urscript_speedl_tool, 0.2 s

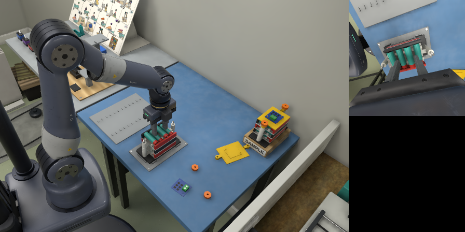R -20 774 726, 0 100 0, 73 0 68, 40. Base. Camera 878, 3 70 72, 100 -4 0

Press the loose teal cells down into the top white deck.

speedl(in_tool([0.006, -0.058, 0.030, 0.00, 0.00, 0.00]), a=5)
rq_move(163)
set_base([0.000, 0.000, 0.00])
